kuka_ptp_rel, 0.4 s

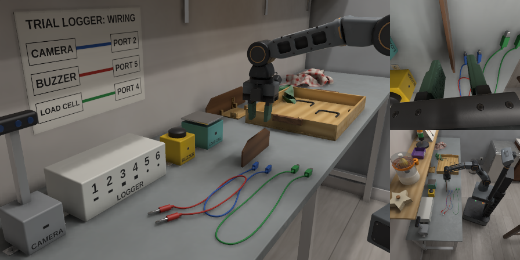R joints -21 34 74 0 73 86, 559 190 141, -2 0 -100, -91 -42 2, 36. Torso joints 455. Base. Camera -171 979 481, 75 -56 -34, -60 -80 0

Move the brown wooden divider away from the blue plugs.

PTP_REL {A1 0.72, A2 2.52, A3 0.66, A4 -0.46, A5 -3.58, A6 1.84}
